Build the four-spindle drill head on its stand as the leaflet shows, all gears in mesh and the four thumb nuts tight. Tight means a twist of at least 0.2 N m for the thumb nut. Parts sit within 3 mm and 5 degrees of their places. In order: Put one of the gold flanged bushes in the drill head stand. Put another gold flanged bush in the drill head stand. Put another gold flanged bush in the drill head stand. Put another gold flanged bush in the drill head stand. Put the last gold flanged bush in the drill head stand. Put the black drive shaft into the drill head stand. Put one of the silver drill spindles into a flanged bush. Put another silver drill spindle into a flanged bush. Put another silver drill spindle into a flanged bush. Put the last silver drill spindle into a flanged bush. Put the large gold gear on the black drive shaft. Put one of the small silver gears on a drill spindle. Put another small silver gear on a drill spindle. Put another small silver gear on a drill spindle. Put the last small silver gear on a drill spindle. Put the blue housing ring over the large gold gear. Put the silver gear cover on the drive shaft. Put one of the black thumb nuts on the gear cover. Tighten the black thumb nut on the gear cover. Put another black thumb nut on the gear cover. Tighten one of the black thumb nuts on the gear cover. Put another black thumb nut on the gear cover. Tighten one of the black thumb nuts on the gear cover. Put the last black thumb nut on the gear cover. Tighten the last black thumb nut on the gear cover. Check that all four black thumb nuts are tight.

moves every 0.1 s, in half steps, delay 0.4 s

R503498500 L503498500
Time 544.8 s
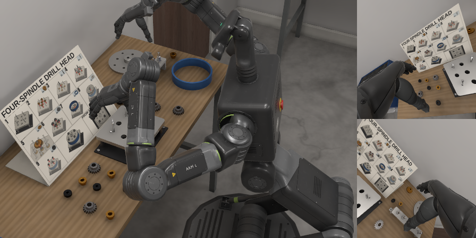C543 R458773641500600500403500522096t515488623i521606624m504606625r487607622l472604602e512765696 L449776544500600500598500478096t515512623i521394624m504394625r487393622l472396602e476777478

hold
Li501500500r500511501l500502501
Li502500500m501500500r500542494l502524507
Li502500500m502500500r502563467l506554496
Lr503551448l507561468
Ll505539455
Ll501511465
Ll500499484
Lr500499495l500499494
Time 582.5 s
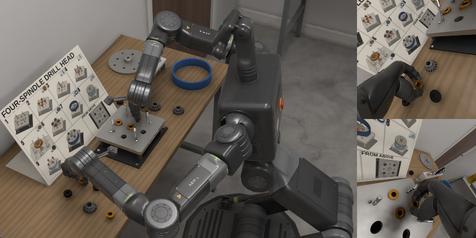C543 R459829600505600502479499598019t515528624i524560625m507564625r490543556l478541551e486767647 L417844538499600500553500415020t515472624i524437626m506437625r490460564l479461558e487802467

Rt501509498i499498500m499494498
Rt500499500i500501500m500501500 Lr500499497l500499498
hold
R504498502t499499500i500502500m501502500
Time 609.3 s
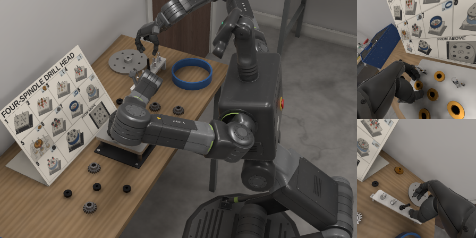C543 R467807669500600500410500544035t515521624i523572625m506572625r490540566l479539559e547763713 L448830578500600498588501547035t515478624i524429625m506428625r490460565l479461559e465759516

Rt500478501i496522501m499476475
Rt501472499i494524499m500477461
Rt501476497i494521497m501486464 Lt501501500
Rm501495478
Ri498506498m500499489
Rm500500494
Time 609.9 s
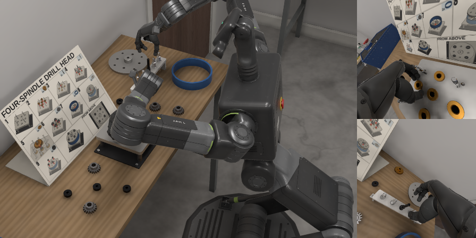C543 R467807669500600500410500544044t514512626i522584627m505557615r490540566l479539559e547763713 L448830578500600498588501547034t515478625i524429625m506429625r490460566l479461560e465759516

hold
hold
hold
hold
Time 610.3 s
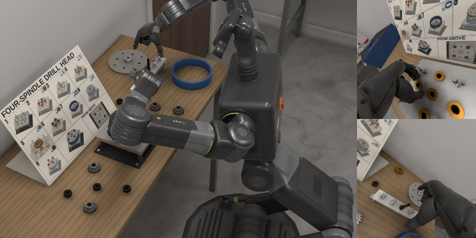C543 R467807669500600500410500544071t515488623i516605624m506543578r490540566l479539559e547763713 L448830578500600498588501547034t515478624i524429625m506429625r490460566l479461560e465759516

hold
hold
hold
hold
hold
hold
hold
hold
Lt501500500
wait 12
Rt500501501i500501500 L503488497
Rt500503501i500498500 L504474499
R500500497 L503452497
Rt500506501 L502436496t499500500
R502502496t500504501i500496501 L496420490503500500500
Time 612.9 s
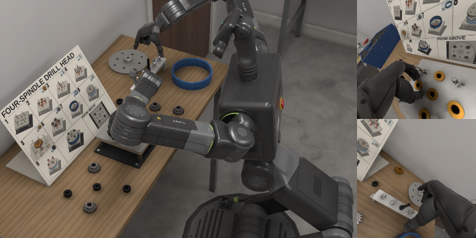C543 R467807669500600500410500544071t515488623i515604624m506544574r490540566l479539559e547763713 L449830578500600498588501547034t515478624i524429625m506429625r490460566l479461560e465759516

R503504497t499505501i499494501 L493418485503502500500e525464471
R503504497 L491440481502512499500
R502502499t500508501i500491501m500500498r500500499l500500499 L491470481500524500500
R500502497t500504500i500496500m500499500r500500501l500500501 L489488478500532500500
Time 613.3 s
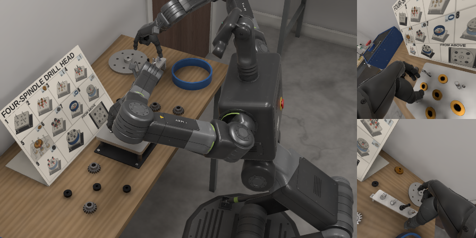C543 R467808669500600500410500544065t516493624i516602624m506544574r490540566l479539559e547763713 L449819578500600499588501547034t515478624i524429625m506429625r490460566l479461560e467755514

R499502498t500505500i500496500r500500501 L486492475500534500500
R500502497t500507499i500498499m500500501l500500501 L486494472501534502500
R502502496t500504500i500496500 L486498472501532502500
R502502496t500508500i500496500r500500499 L485496471500532500500
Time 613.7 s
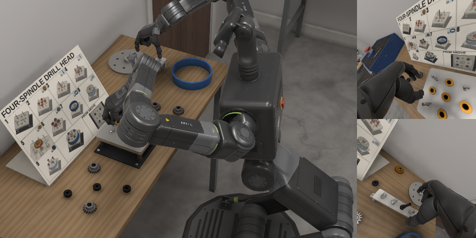C543 R467809669500600500410500544054t515499625i515593626m506544573r490540566l479539559e547763713 L447809575500600500593500537034t515478624i524429625m506429625r490460566l479461560e471751507

R502502499t500505500i500494500 L482496470500532500500
R502502499t500508500 L481496472500532500500
R502504499t500503500i500494500 L482496473500532500500
R502504499t500507500i500495500 L484496472501532502500
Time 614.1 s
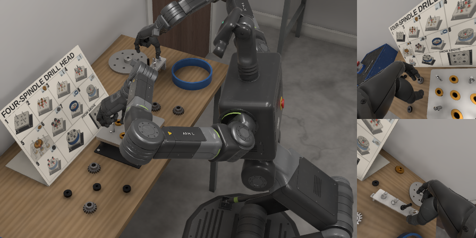C543 R467810668500600500410500544046t515505625i515589625m506543574r490540567l479539560e547763713 L443808569500600500599500513034t515478624i524429625m506429625r490460566l479461560e474755495

R503504497t500504500i500493500 L484498472501532502500
R503502497t500509500 L482500470500534500500e527522458
R502504499t500509500i500493500 L484502472500534500500
R502506499t500505500 L485502476500532500500
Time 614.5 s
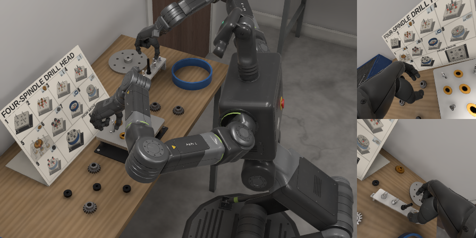C543 R467811668500600500410500544035t515512625i515582625m506544574r490540566l479539560e547764713 L439808564500600499599500489034t515478624i524429625m506429625r490460566l479461560e478760484

R500508497t500504499i500495500 L486500478500532500500
R503520497t500503500i500495500 L487502479500534500500
R502528499t500504499l500500499 L487504479501534502500
R501526502t501510498i501490498m500500498r500500498l500500498 L489506481501532502500
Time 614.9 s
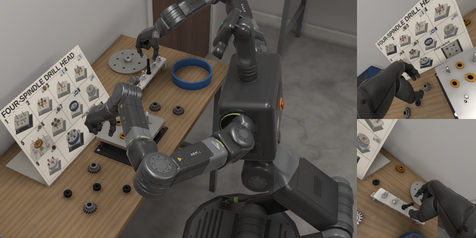C543 R467812668500600500410500544022t515522625i515574625m506544574r490540566l479539560e546765714 L435808558500600500594500466034t515478624i524429625m506429625r490460566l479461560e483766475

R501518502t500502500i500498500m501500500r500500501l500500499 L487506482500532500500
R503508500t500498500m500500501r500500501l500500501 L487506485500532500500
Rt499495501m500500501l500500501 L487506485500532500500
L488508484500532500500
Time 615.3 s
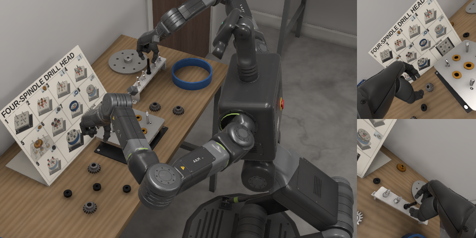C543 R467817668500600500410500544015t515526624i515569625m506544574r490540566l479539560e546766714 L432809554500600500583500444034t515478624i524429625m506429625r490460566l479461560e486771470

L486506483500534500500e500506497
L487506485500534500500
L487506485500532500500
L491510487500528500500
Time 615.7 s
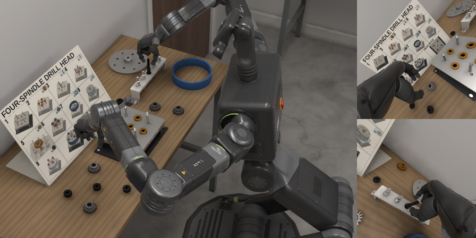C543 R467819668500600500410500544014t515526624i516568625m506543574r490540566l478539560e545767714 L429811551500600500568500427034t515478624i524429625m506429625r490460566l479461560e487775468

R500498500 L491504489500524500500
L493502492500518500500
L496502493500512500500
hold
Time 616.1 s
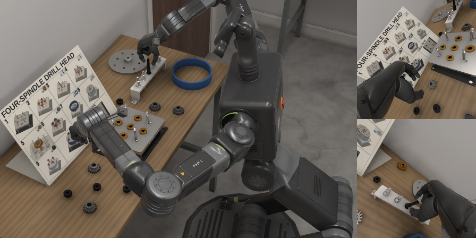C543 R467819668500600500410500544015t515525624i516568625m506543574r490540566l478539560e546766714 L426813548500600500549500413034t515478624i524429625m506429625r490460566l479461560e487776468

hold
hold
hold
L501496502
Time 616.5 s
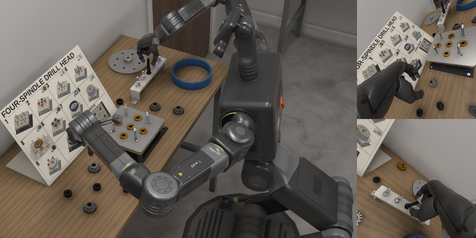C543 R467819668500600500410500544015t515525624i516568625m506543574r490540566l478539560e545766714 L425814546500600500538500408034t515478624i524429625m506429625r490460566l479461560e486778469

L503496503
hold
hold
L501498502500502500500
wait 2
R503498503
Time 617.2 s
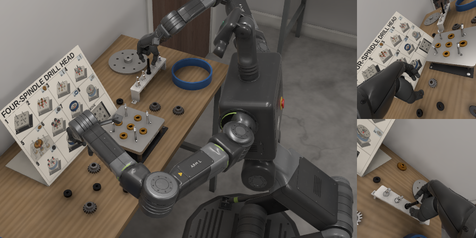C543 R467819668500600500410500544015t515525624i516568625m506543574r490540566l478539560e545766714 L425814546500600500538500408034t515478624i524429625m506429625r490460566l479461560e485778469

R502498506
hold
hold
hold
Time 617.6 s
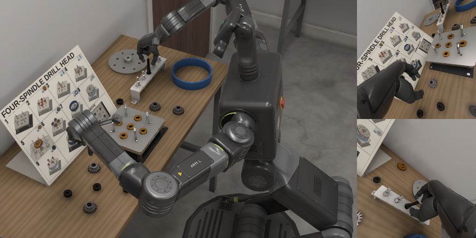C543 R467819668500600500410500544015t515525624i516568625m506543574r490540566l478539560e545766714 L425814547500600500537500407034t515478624i524429625m506429625r490460566l479461560e485778469

Rt500506500i500495500
hold
Ri500495500
Rt500504500i500494500
Rt500504500i500495500
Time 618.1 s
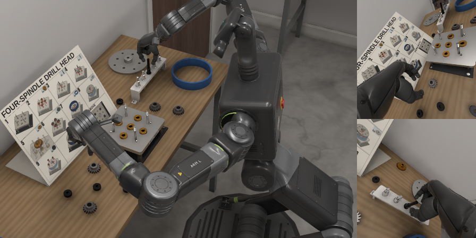C543 R467819669500600500410500544015t515525624i516568625m506543574r490540566l478539560e546767714 L425814547500600500538500407034t515478624i524429625m506429625r490460566l479461560e485778469

Rt500504500i500494500
Rt500504500i501494500
Rt500504500i501494500
Rt500504499i501495498
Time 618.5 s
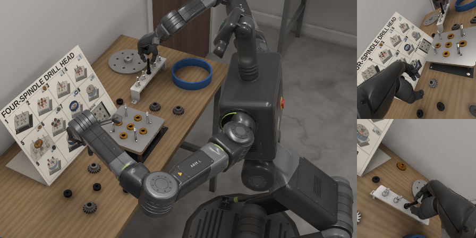C543 R467819669500600500410500544005t515532624i516561626m506543574r490540566l478539560e546767714 L425814547500600500538500407034t515478624i524429625m506429625r490460566l479461560e485778469

Rt501512496i502488495m500500498r500500498l501500498
Rt502519492i503481491m500500497r500500497
Rt503521491i504479490m500500497l501500497
Rt503521492i504479491m500500497r500500497
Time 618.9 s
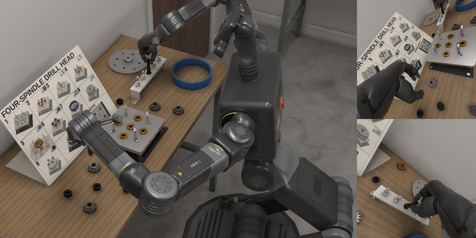C543 R467819669500600500410500544000t515535625i516557627m506543574r490540566l478539560e546767714 L425814547500600500538500407034t515478624i524429625m506429625r490460566l479461560e485778469

Rm500500497r500500497l500500497
Rm500500497r500500497
Rm500500497r500500497l500500498
Rm500500497r500501497l500501498
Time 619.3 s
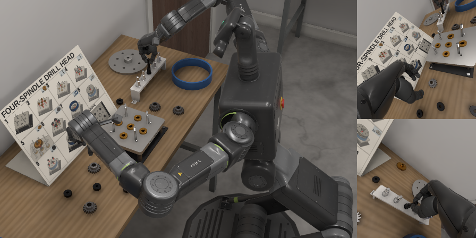C543 R467819669500600500410500544000t515536624i516555625m506544571r490540564l479539557e546767714 L425814547500600500538500407034t515478624i524429625m506429625r490460566l479461560e485778469

R501492502e497510500 Le497512500
R503482500m500500497r500501497l500501498
R502466499
R502446499
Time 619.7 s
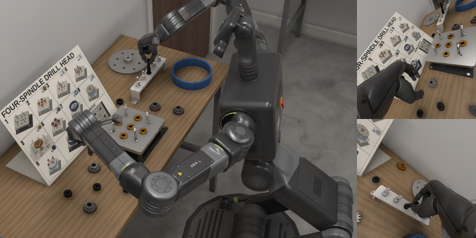C543 R467819669500600500410500544000t515536624i516555625m506544567r490540560l479539554e546767714 L425814547500600500537500407034t515478624i524429625m506429625r490460566l479461560e485778469

R503432497m500501498r500501499l500501499
R500420494
R496422477502498499500
R492436448502494499500r499501499e470450471
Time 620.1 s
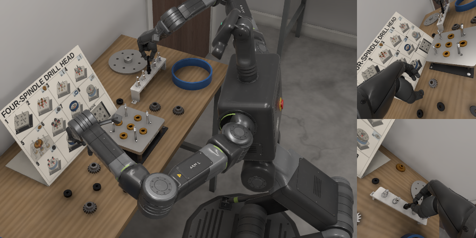C543 R467814669500600500410500544000t515536624i516555625m506544564r490541557l479541552e546767714 L425814547500600500538500407034t515478624i524429625m506429625r490460566l479461560e485779469

R488452425500490500500e460448463
R486466417500490500500e455454460
R488472415500490500500e452458457
R489472417500490500500e454460455
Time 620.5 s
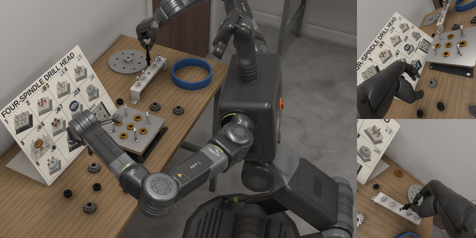C543 R466799666500600500410500543000t515536624i516555625m506545563r490542556l478542551e545762712 L425814547500600500538500407034t515478624i524429625m506429625r490460566l479461560e485779469

R491474416498490501500e454462453 L503496500
R489480414498490501500e451466450
R486488414500492500500e450470445
R486494414500494500500e451474440
